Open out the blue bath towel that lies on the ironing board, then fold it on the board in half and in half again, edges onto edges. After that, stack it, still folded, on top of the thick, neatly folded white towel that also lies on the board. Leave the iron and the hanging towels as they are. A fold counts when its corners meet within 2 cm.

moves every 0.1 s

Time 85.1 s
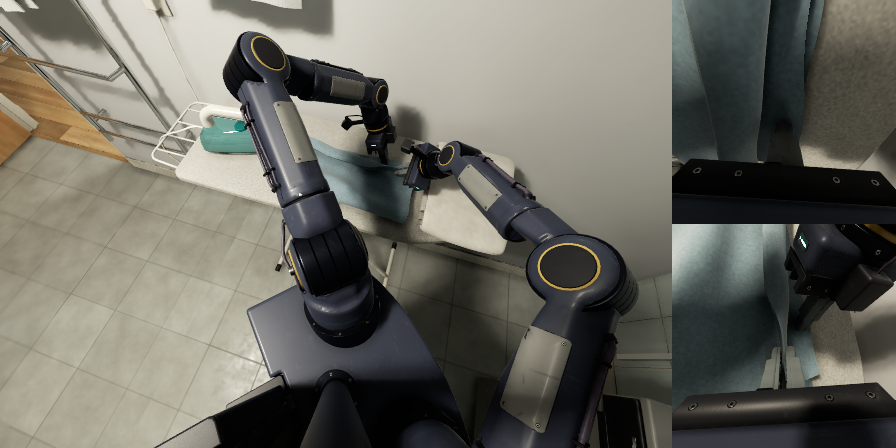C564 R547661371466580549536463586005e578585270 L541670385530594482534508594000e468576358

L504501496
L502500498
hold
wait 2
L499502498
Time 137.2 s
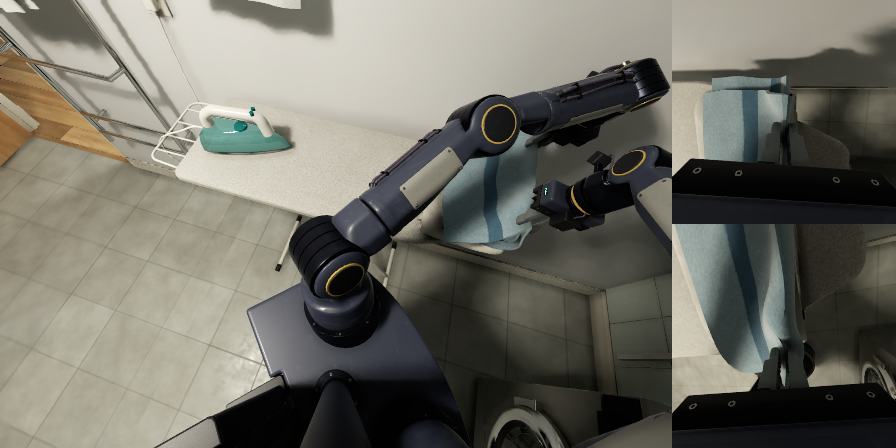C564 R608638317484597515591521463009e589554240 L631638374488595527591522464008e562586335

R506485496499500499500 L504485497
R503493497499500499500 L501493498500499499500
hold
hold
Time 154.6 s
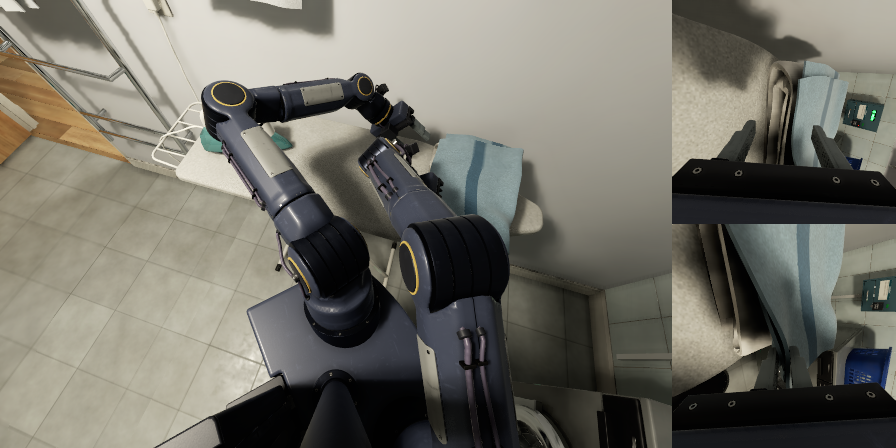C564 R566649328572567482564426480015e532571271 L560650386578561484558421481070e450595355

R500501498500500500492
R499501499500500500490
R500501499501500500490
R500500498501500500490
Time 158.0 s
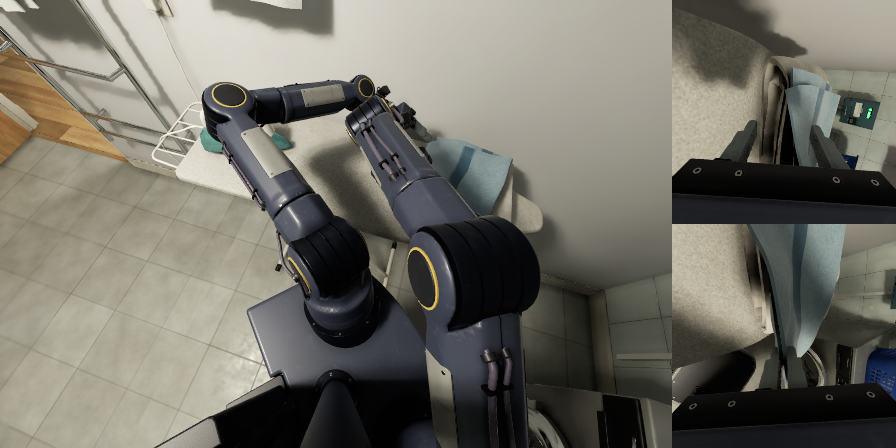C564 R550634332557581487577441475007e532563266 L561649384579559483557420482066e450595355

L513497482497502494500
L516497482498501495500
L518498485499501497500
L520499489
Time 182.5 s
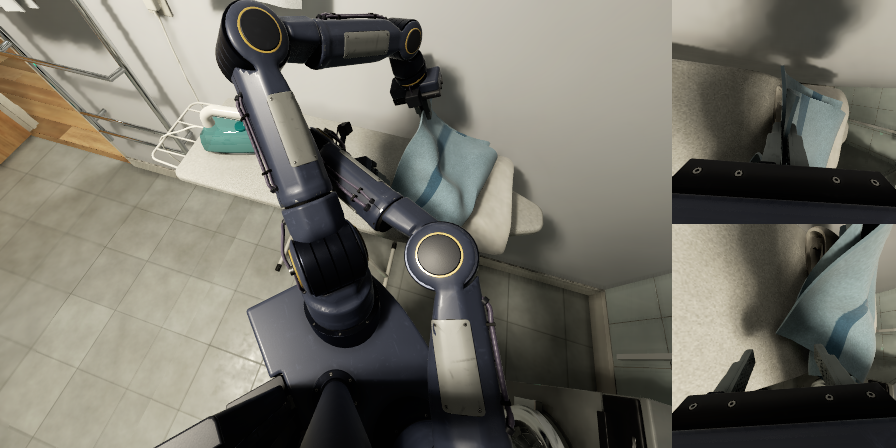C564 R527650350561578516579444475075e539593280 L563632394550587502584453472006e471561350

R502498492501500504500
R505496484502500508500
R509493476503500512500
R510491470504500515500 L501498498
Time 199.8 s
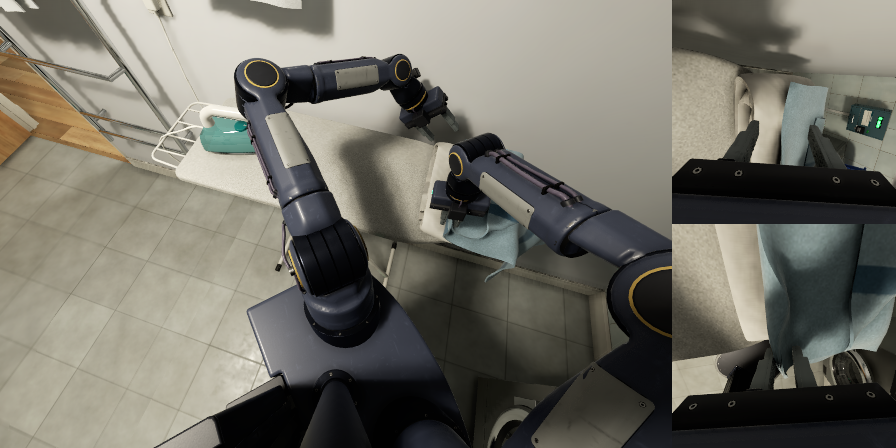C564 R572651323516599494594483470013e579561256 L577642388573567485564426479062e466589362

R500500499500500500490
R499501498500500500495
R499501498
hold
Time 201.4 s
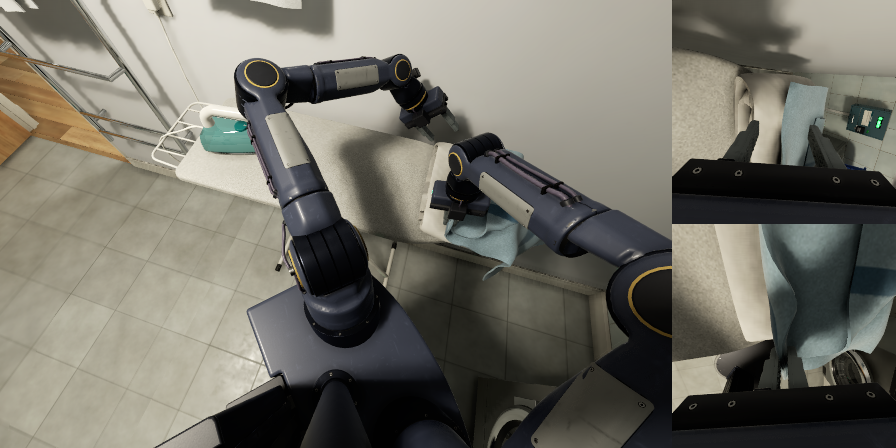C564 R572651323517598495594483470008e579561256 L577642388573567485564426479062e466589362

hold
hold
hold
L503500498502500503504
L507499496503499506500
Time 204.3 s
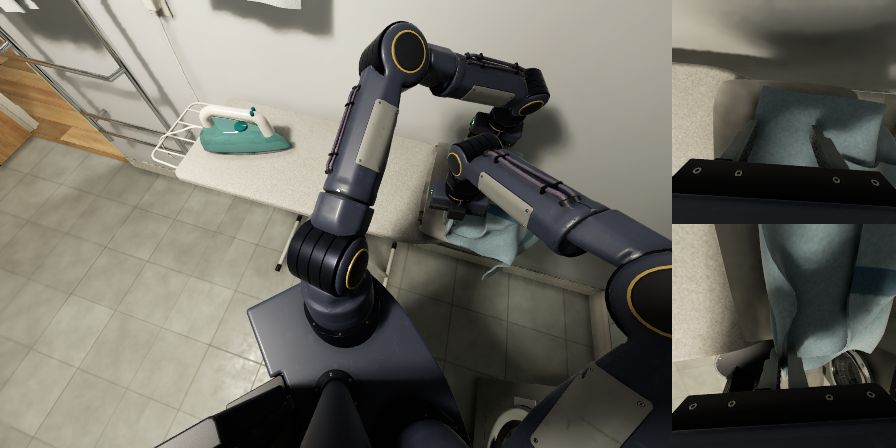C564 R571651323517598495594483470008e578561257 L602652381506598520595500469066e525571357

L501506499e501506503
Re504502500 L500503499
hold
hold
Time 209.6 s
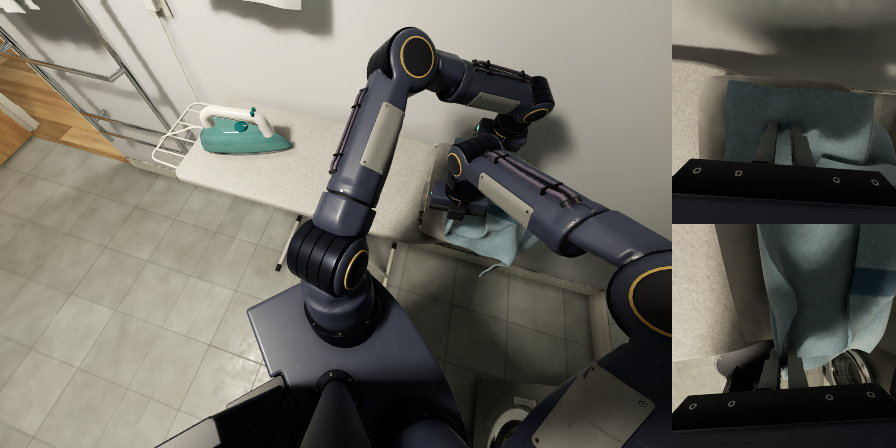C564 R571651323517598495594483470008e579562257 L606655379506598520595500469016e528573356

hold
hold
L499503499
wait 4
L499503499
hold
hold
R495500500500500499500 L494503501
R491500501499500496500 L488503503
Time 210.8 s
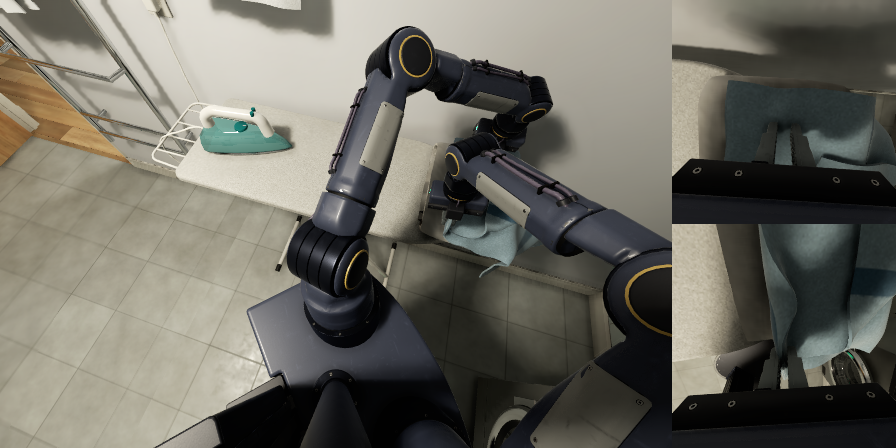C564 R570651324518598494593481470008e578562257 L605655380507598520595500469016e527573357

R486499503498500494500 L479503505
R482498505498500493500 L473503507
R480498506498500492500 L471504508
R481498505498500491500 L471504508
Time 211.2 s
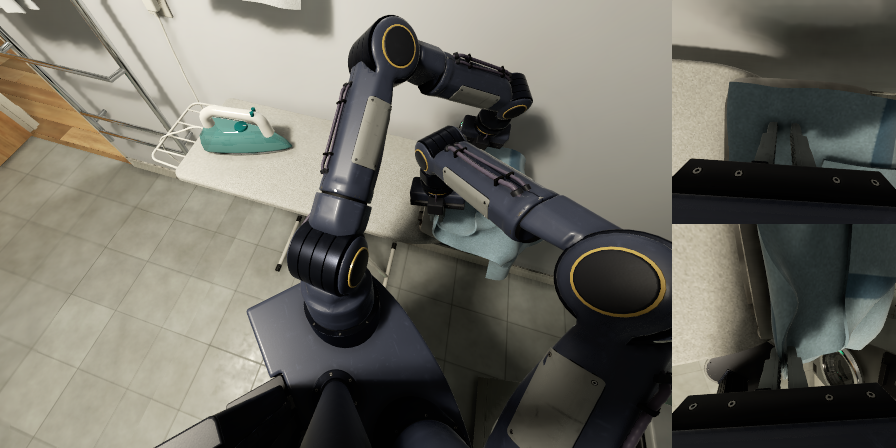C564 R563650326529595491591470471008e569563262 L595655383508598520595499469016e520570358

R484498505498500492500 L472503507
R485498504498500493500 L475503507
R488499503498500495500 L480504505
R491499502499500496500 L484503504e490501502
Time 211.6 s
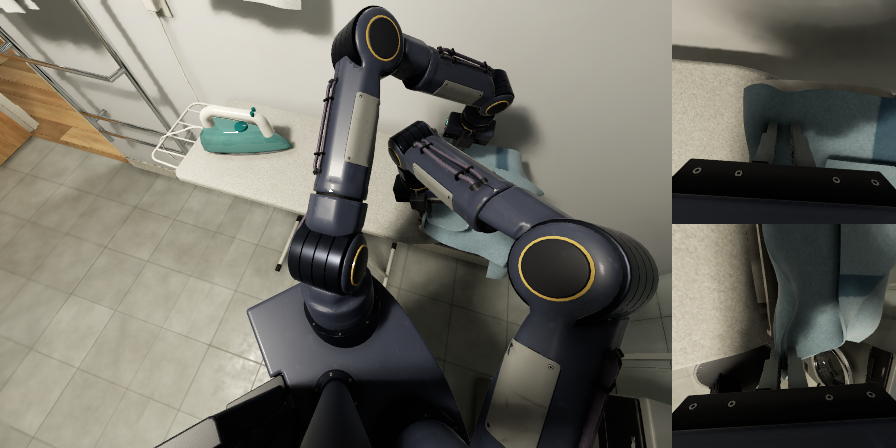C564 R558649328537592488587461472008e560565267 L588655385508598520595499469016e514567358

R495500500 L489503502
R497500499
hold
hold
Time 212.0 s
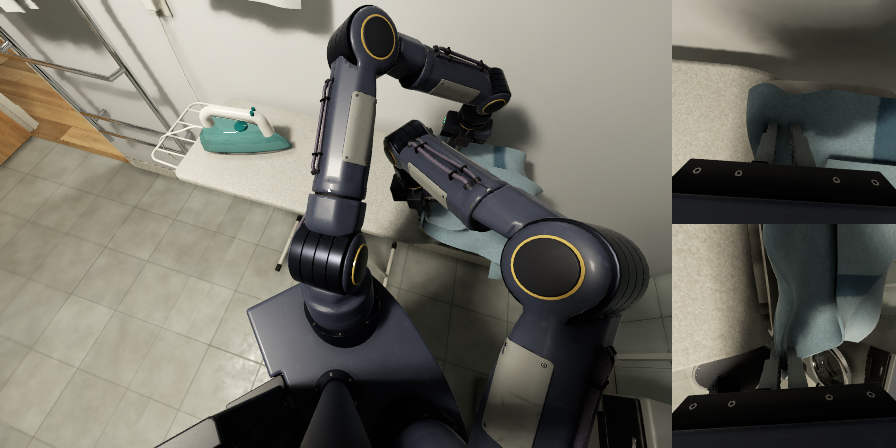C564 R557649328539591488587459472008e558565267 L586655386507598520595499469016e512567358

hold
hold
L496504499
hold
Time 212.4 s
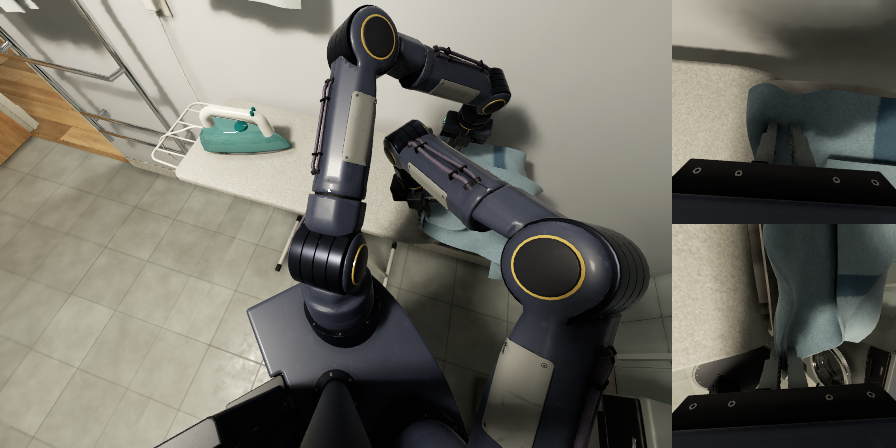C564 R557649328539591488587460472008e558565267 L586655386507598520595499469016e512566358

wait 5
L496502499500500501540
L495493500500500501540
L493483500500500501540
L492476501499500498540
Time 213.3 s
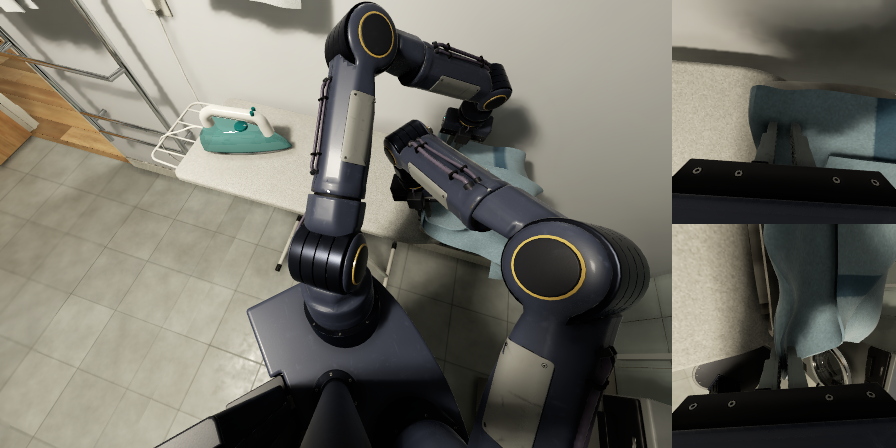C564 R557649328539591488587460472008e558565267 L585651386507598520595500469016e510564357

L490475501497500494540
L490483502494501489540
L491491502493501486540
L490495502493501485536
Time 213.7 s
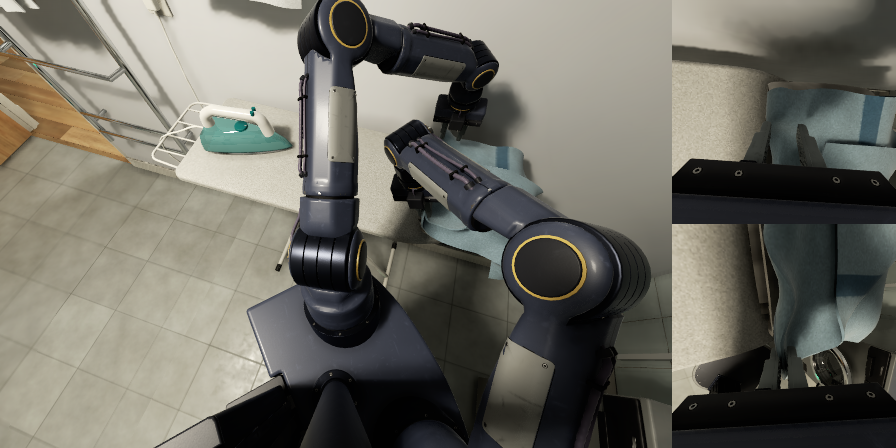C564 R557649328539591488587460472008e559565267 L581644387521597513594484469039e499561355

L490496502493500485500e466506503
L489498502492500484500
L490499502492501484500
L492501501493501485500
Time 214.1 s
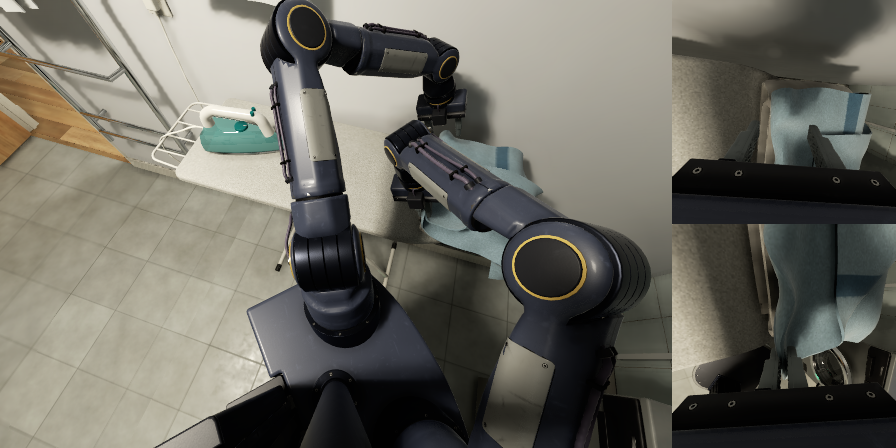C564 R557649328539591488587460472008e559565267 L577642388543590502587459471060e484564357

L494502501493501485500
L496505500493502485500
L497507500493502484500
L498509500493501484500
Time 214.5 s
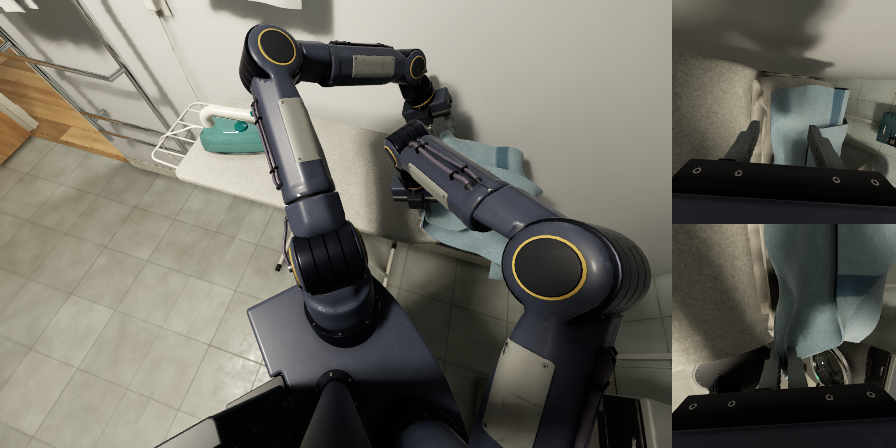C564 R557649328539591488587460472008e559565267 L575644389562578491574438475060e472576360

L499509500493501484500
L500509499494502486500
L499508499495502487500
L499506499496501490500
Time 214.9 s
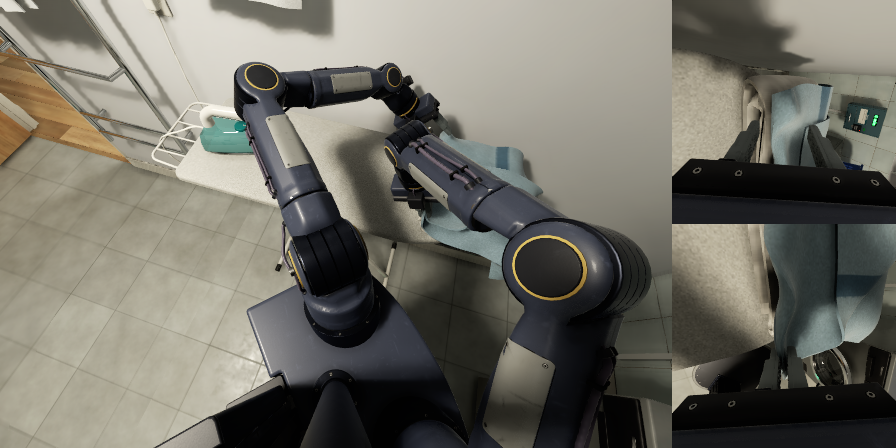C564 R557649328539591488587460472008e559565267 L575647390576564484560423480060e464593362

L499505499497500493500
hold
L500501499500500499500
hold
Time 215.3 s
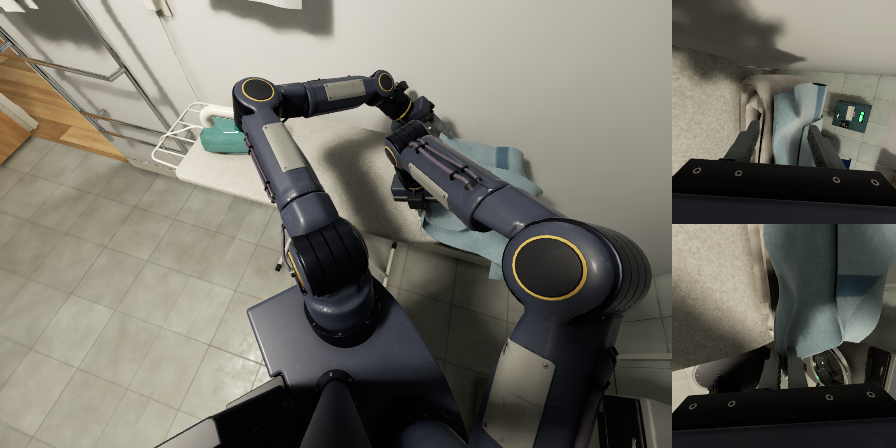C564 R557649328539591488587460472008e559565267 L575649390581556482553417482060e462598362

hold
hold
hold
L500498498501500503460
L501495498503499507460
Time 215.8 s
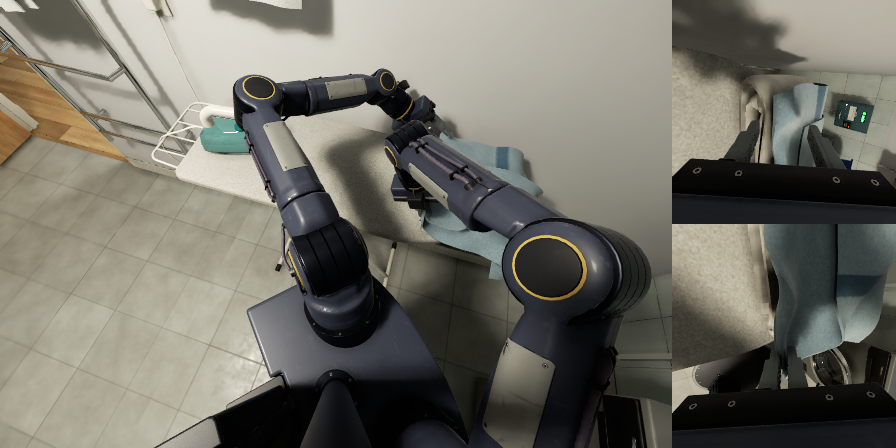C564 R557649328539591488587460472008e559565267 L575648390579559482556419482060e462597362

L502491498505499512460e513465498
L502489497507498515500e519457496
L502489497508498516462
L503490497508498516500
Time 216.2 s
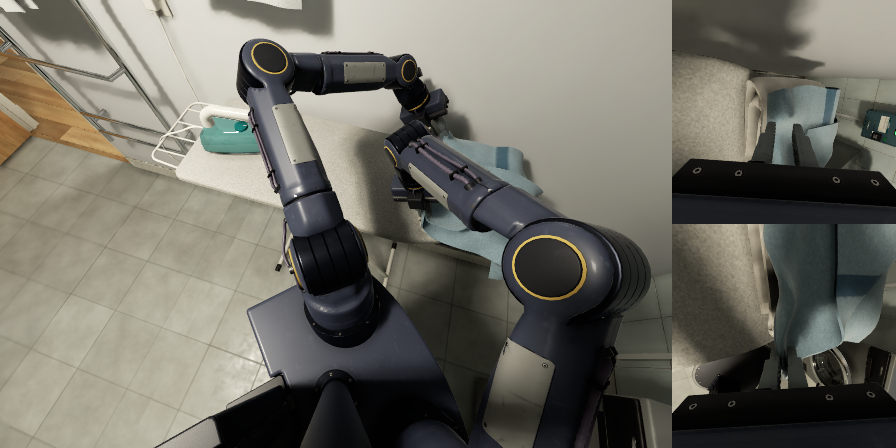C564 R557649328539591488587460472008e559565267 L576644389565576491572435476018e470580361

L506493497507498516500
L508496496508498515500
L511500495508499516500
L513503495508499516500
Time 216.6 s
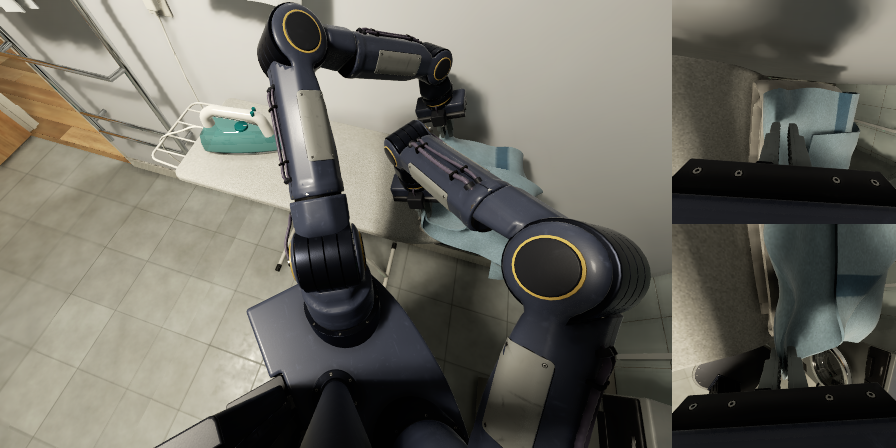C564 R557649328539591488587460472008e559565267 L581643388545589502586457471009e484566357

L515504495508499516500
L514505494508499516500
L511506495507499515500
L509509496507499513500
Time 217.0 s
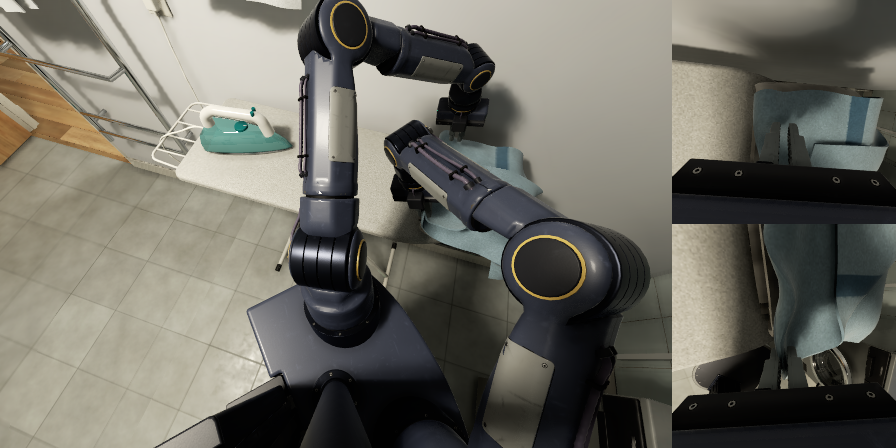C564 R557649328539591488587460472008e559565267 L586645387524596512593481469009e501561356

L507516497505499508500
L505522497
L502520498e506512507
L501516498
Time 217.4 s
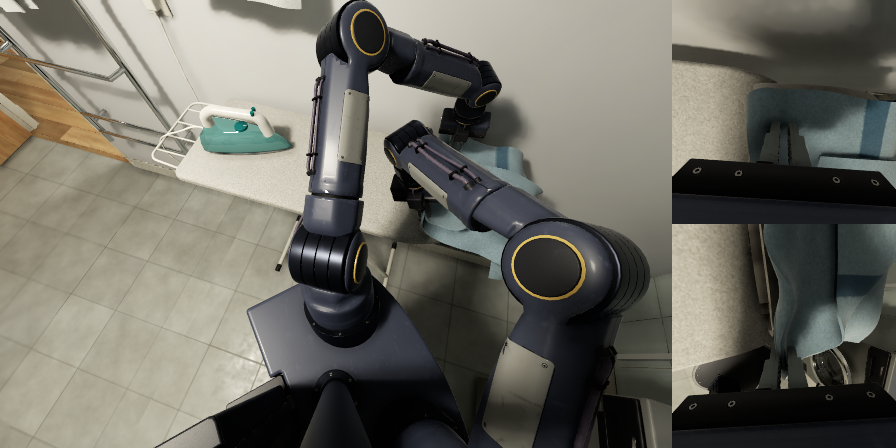C564 R557649328539591488587460472008e559565267 L588653386519597516594486469009e508564357

L500509498500500500500
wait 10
L500503498
hold
hold
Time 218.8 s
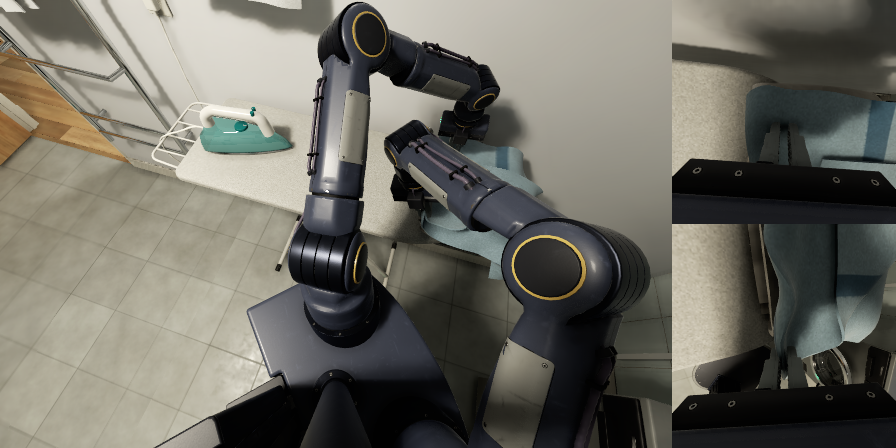C564 R557649328539591488587460472008e559565267 L588654386519597516594487469009e508566358

L504502496
L510502494
L517502492
L522502491
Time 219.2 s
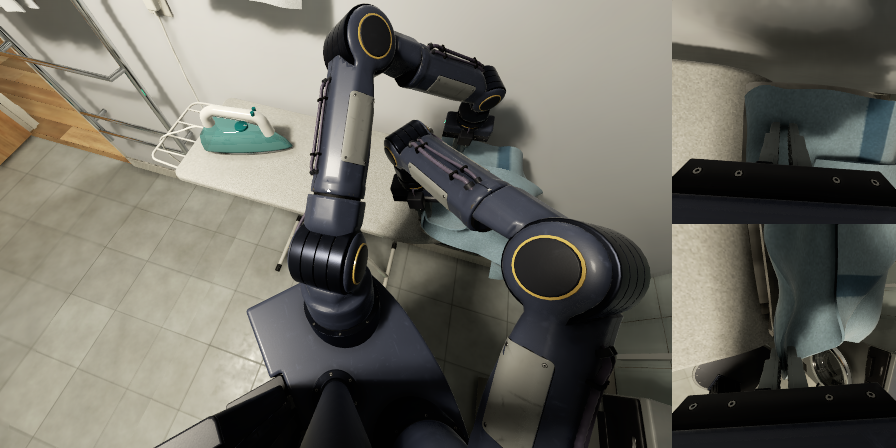C564 R557649328539591488587459472008e559565267 L592654385519597516594487469010e511566358

L523502491
L520502492
L516502493
L512502494
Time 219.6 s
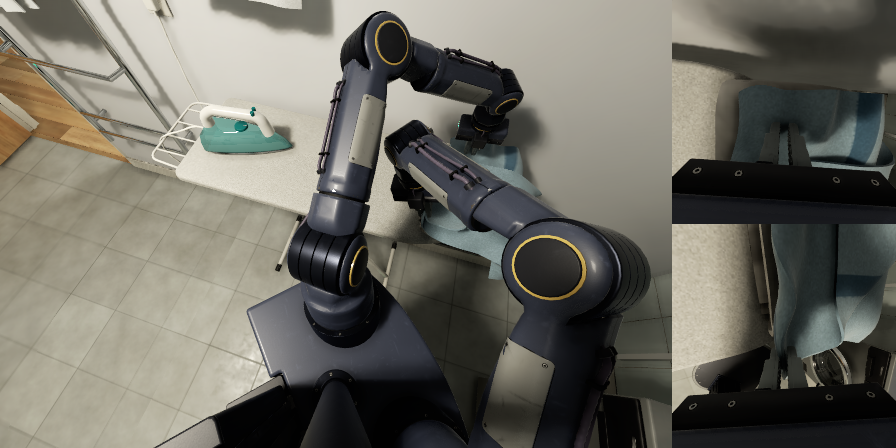C564 R557649328539591488587460472008e559565267 L599655383518597516594487469010e518569358

L507502495
L503502497
hold
hold
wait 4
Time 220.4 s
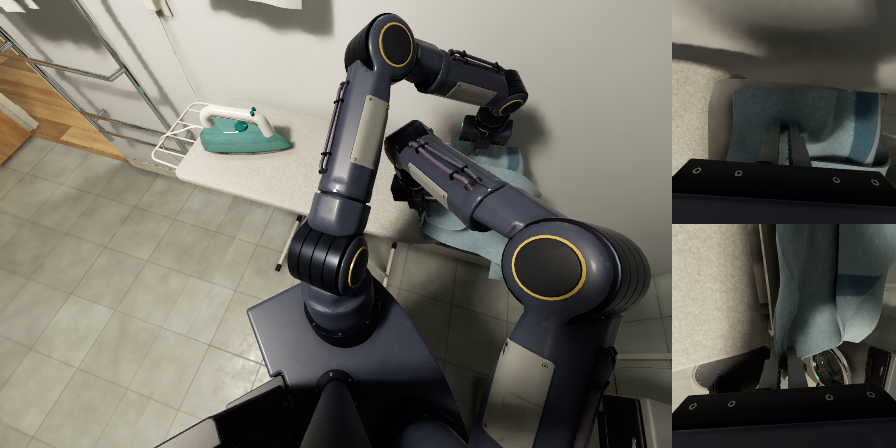C564 R557649328539591488587460472008e559565267 L601654382518597516594487469010e519569357

L502494497500500499540
L500486498500500499540
L493479500499501497540
L484477503498500496540e475489499
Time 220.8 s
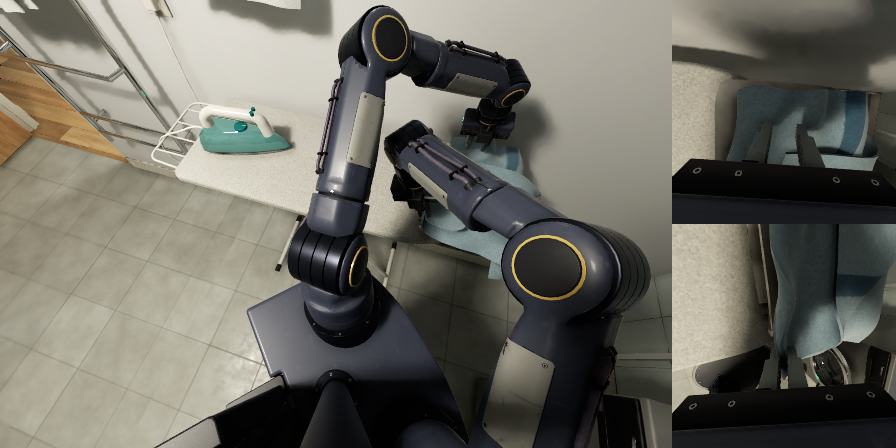C564 R557649328538592488587460472007e558565267 L599648382521597515594484469037e516566356

L477483506498500495529
L475491506498500494500
L479496505499500495500
L484497503499500496500
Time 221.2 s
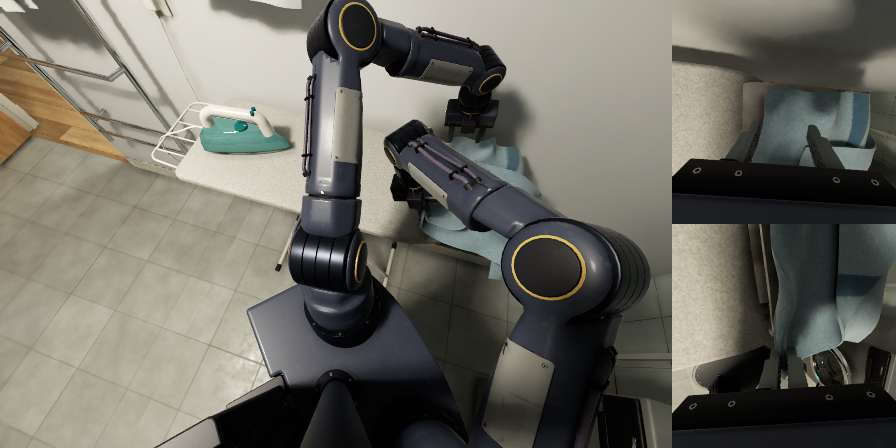C564 R557649328539591488587460472008e559565267 L590644385528595513592477470058e504562356

L492498501
hold
hold
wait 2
L499501499500500500460
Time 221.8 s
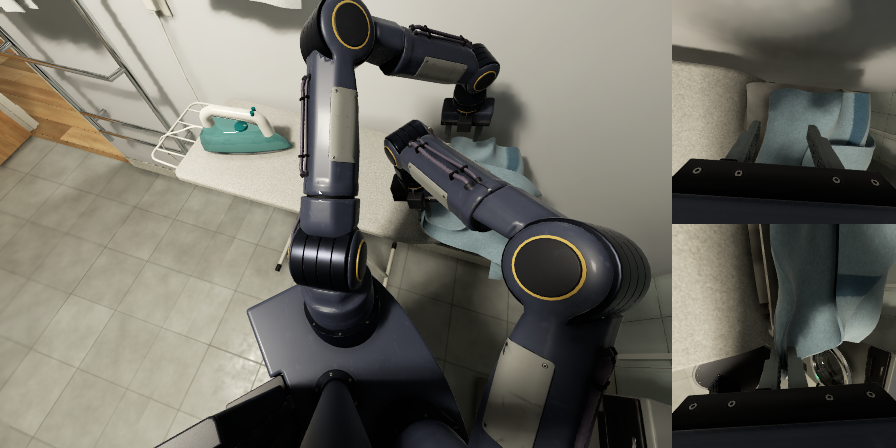C564 R557649328539591488587460472008e559565267 L589644386529595512592475470058e502561356

L499501499500500500460
L499500498500500500460
hold
L500500498500500500460
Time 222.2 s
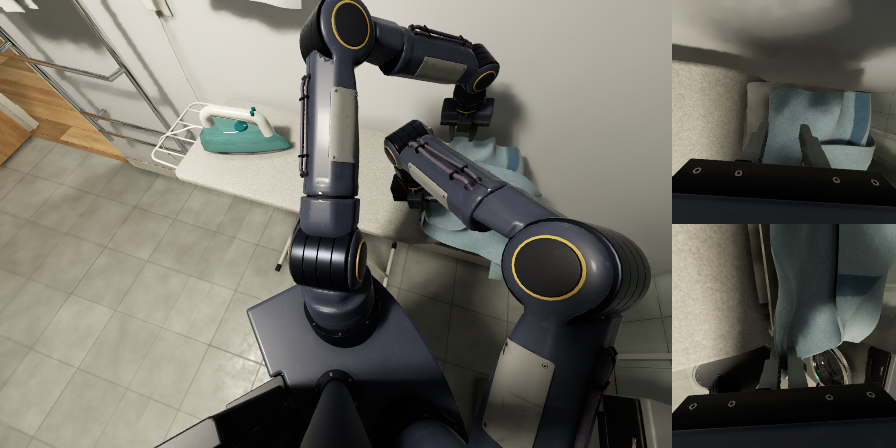C564 R557649328539591488587460472008e559565267 L589644385529595512592475470031e502561356

L500500499500500500462
hold
hold
hold
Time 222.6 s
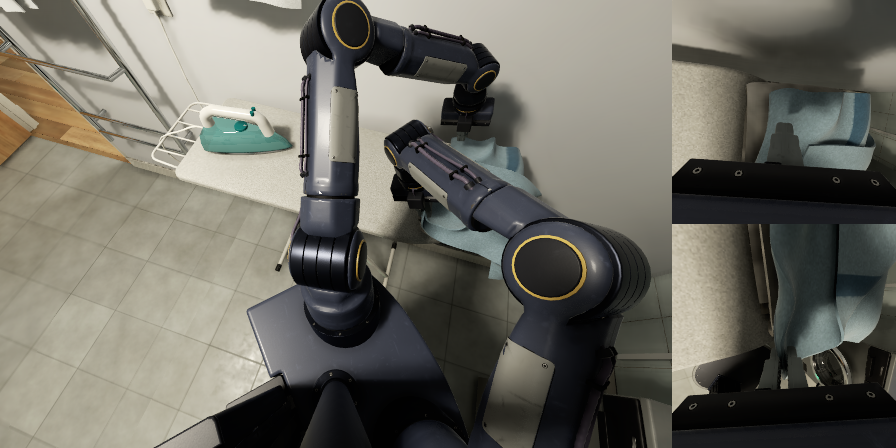C564 R557649328539591488587460472008e559565267 L589644386529595512592475470000e502561356

L501502498500500503500
L502504498500501506500
L504506498499501510500
L505508498498500513500
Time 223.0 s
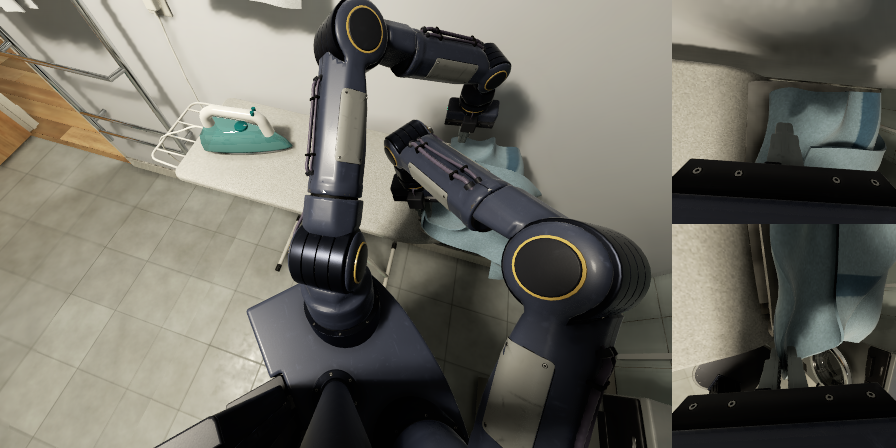C564 R557649328539591488587460472008e559565267 L590645385519598510594485469000e507563356

L505508497498501514500
L503509497498501512500
L502512498499500508500
L502515499500500504500
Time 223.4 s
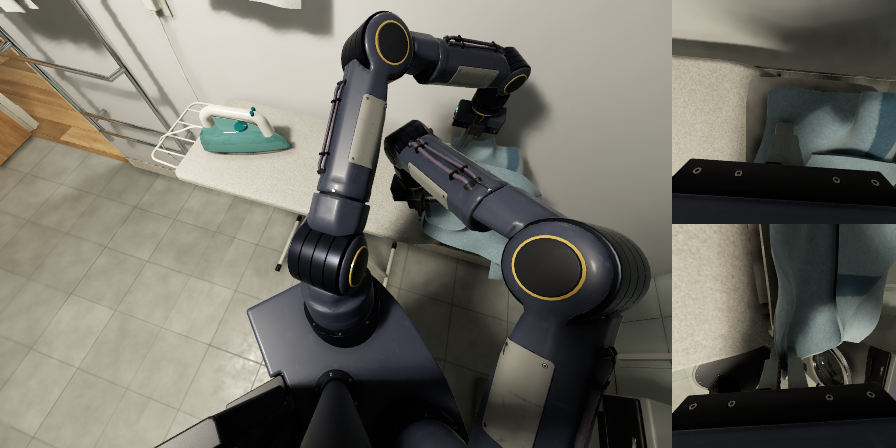C564 R557649328539591488587460472008e558565267 L592650385503600508595499469000e518568357

L502516499e506511505
L500513499
hold
L499502498
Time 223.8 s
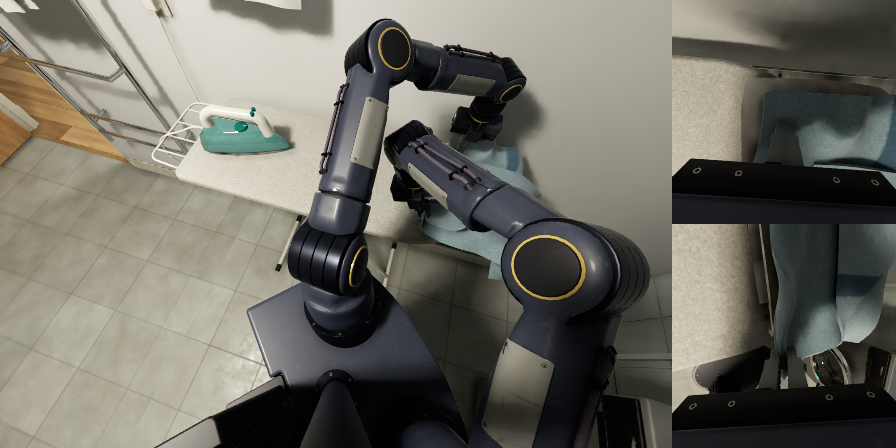C564 R557649328539591488587460472008e558565267 L592655385503600508595500469000e519572359

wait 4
L500501499
L500502499
hold
hold
L499502498
hold
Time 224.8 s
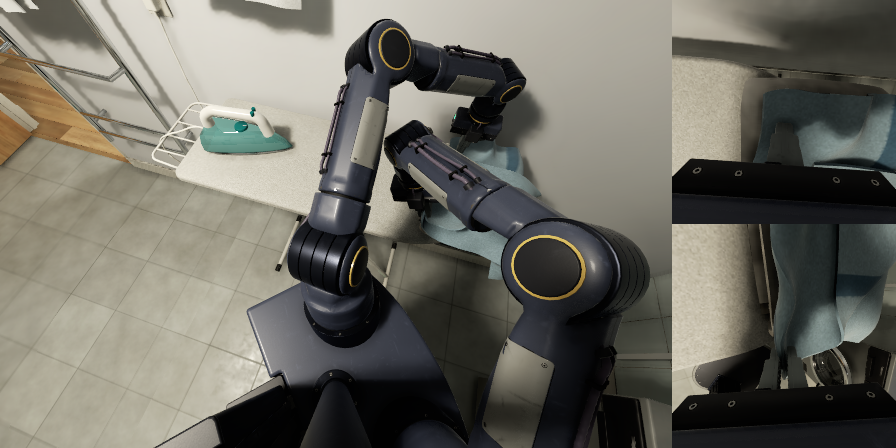C564 R557649328539591488587460472008e559565267 L592655385503600508595500469000e519572359

hold
L495502500
L490502501
L484501504
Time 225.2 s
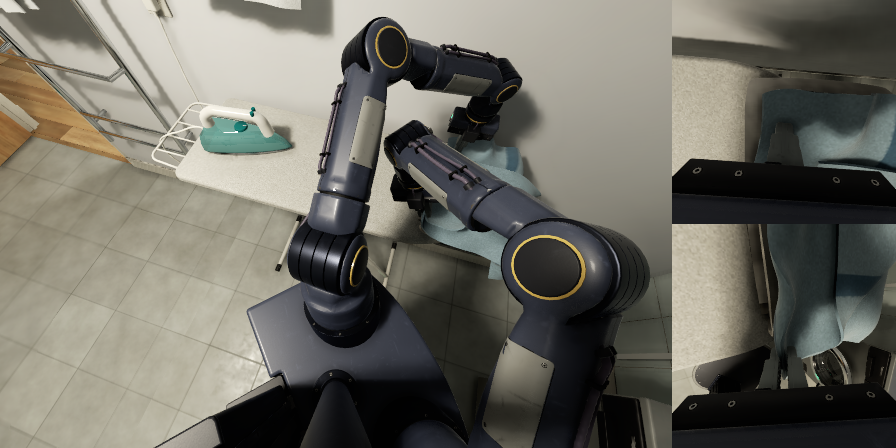C564 R557649328538591488587460472008e558565267 L590655385503600508595499469000e518571359

L480501505
L477502506
L477502506
L479501506
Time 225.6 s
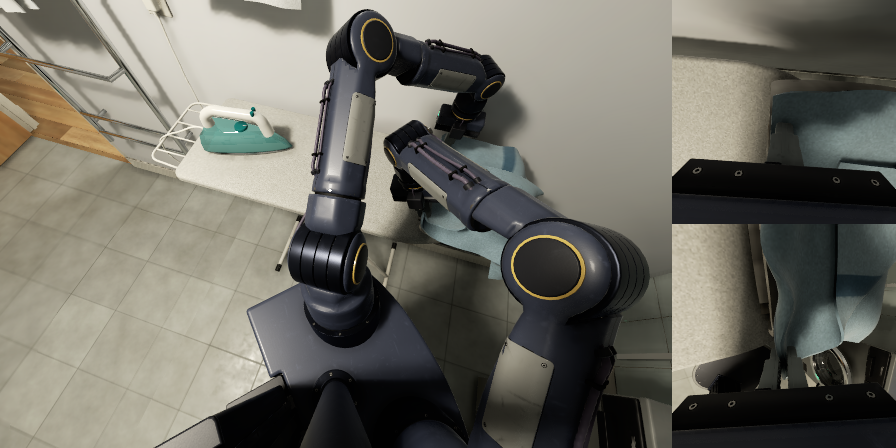C564 R557649328539591488587460472008e558565267 L583655388504600508595499469000e511569359

L481501505
L485501503
L490501501
L495500500
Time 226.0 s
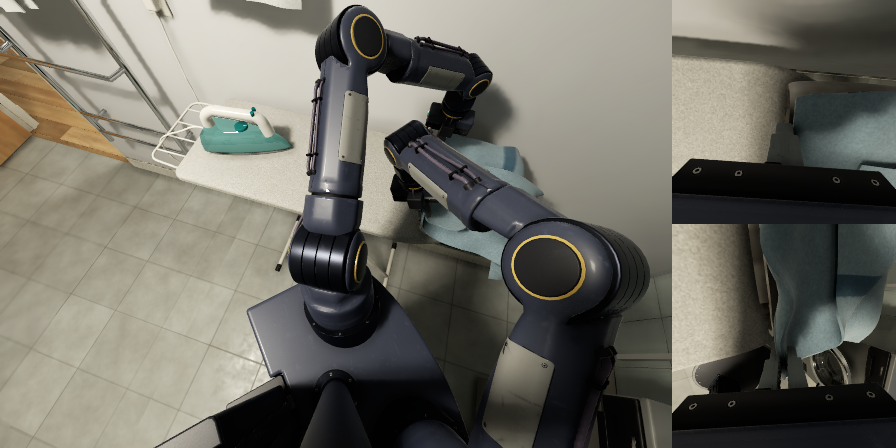C564 R557649328539591488587460472008e559565267 L576656390503600508595499469000e507567359

hold
hold
hold
hold
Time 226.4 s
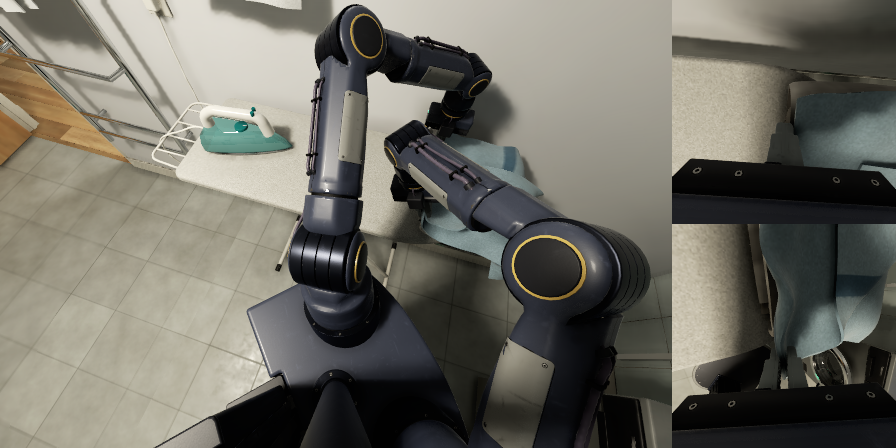C564 R557649328538591488587460472008e559565267 L576655390503600508595500469000e507567359

hold
L500500499
hold
hold
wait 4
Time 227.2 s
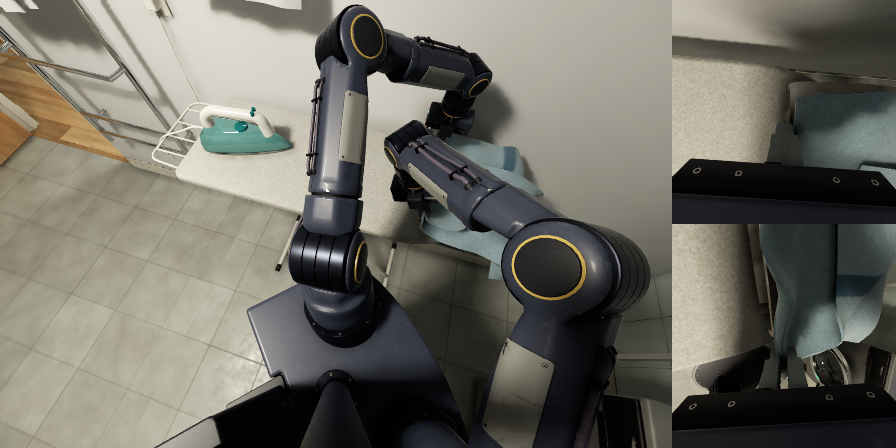C564 R557649328539591488587460472008e559565267 L576655390503600508595500469000e507567359

L500490499500500500540
L499480499500500499540e495493496
L496477499499500496540e486492496
L493482500497500491540
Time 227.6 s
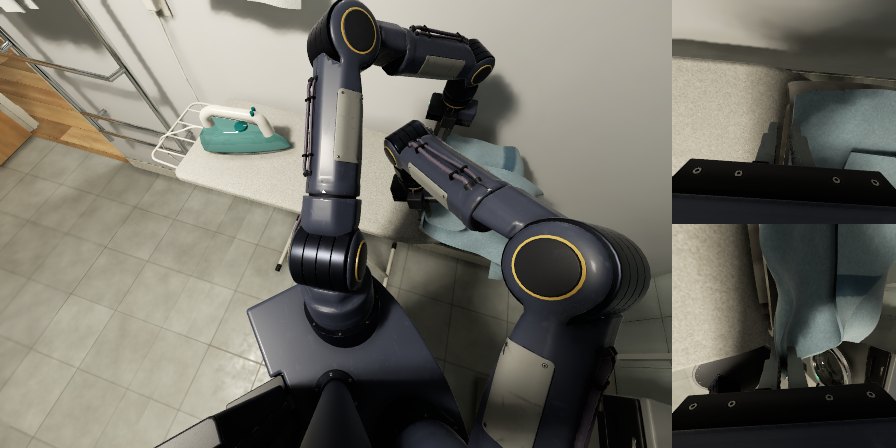C564 R557649328538591488587460472008e558565267 L576649390506600507595497469015e504564357

L492490501496500487540
L492496501495500485533
L492499501495500484500
L491500501495500483500
